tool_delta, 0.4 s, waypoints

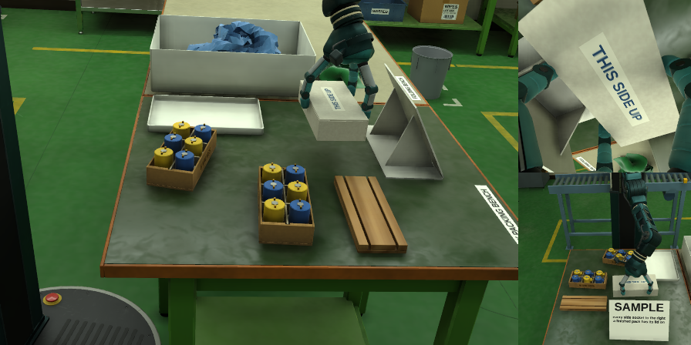R 200 473 1146, 2 100 1, -61 1 80, 117, tips 0 -63 153, 64 37 152, -55 32 153. Base. Camera 586, 3 49 87, 100 -7 0

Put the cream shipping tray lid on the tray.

R650549495501500518485t501507500i476487502m516498500
